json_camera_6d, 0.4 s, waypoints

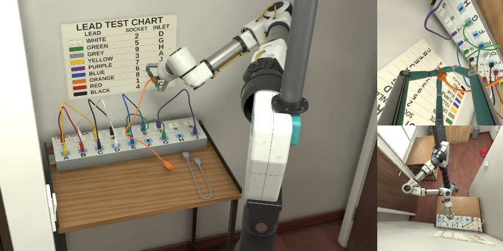R -125 -175 1998, -35 12 93, -81 46 -37, 16, tips 0 -9 195, 16 3 198, -17 7 198. Base. Camera 2116, 3 -83 -56
{"arm": {"position": [-0.125, -0.175, 1.998], "rotation": [0.469, 0.881, 0.062, -0.809, 0.457, -0.370], "gripper": 0.016, "thumb": [0.000, -0.009, 0.195], "index": [0.016, 0.003, 0.198], "middle": [-0.017, 0.007, 0.198]}, "base": [0.000, 0.000, 0.000]}

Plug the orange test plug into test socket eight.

{"arm": {"position": [-0.065, -0.200, 2.078], "rotation": [0.213, 0.914, -0.346, -0.836, -0.013, -0.549], "gripper": 0.001, "thumb": [0.000, -0.006, 0.194], "index": [-0.009, 0.001, 0.189], "middle": [0.005, 0.000, 0.190]}, "base": [0.000, 0.000, 0.000]}
